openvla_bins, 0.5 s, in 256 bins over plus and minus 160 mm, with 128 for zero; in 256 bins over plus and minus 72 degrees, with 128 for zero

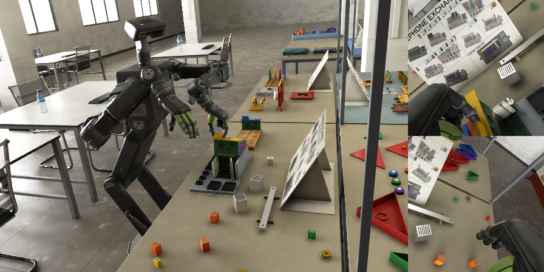R -73 -19 1225, 10 93 37, 78 16 -61, 96, tips 15 -12 123, 21 106 124, 4 106 125, -13 107 122, -28 104 102. L 65 -9 1508, 3 92 38, -95 -10 31, 20, tips 14 -22 124, 15 -70 125, 6 -45 63, -10 -43 56, -22 -42 51. Base. Camera 756, -10 -93 -36

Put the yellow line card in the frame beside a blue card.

128 128 128 128 128 128 255 128 128 128 128 128 128 128 128 128 128 128 128 128 128 128 129 137 132 129 127 129 13 128 128 128 128 128 128 128 128 128 128 128 128 128 128 128 128 128 128
